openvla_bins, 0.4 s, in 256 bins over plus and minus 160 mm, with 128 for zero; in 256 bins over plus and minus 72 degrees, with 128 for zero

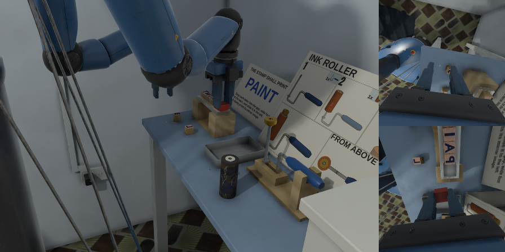R 95 -70 1014, -1 89 45, 86 -22 46, 28. L -87 -110 1159, -1 89 46, 92 -17 36, 38. Base. Camera 526, 1 -89 -46

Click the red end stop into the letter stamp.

130 121 163 128 137 132 55 128 128 128 128 128 128 103 128 128 128
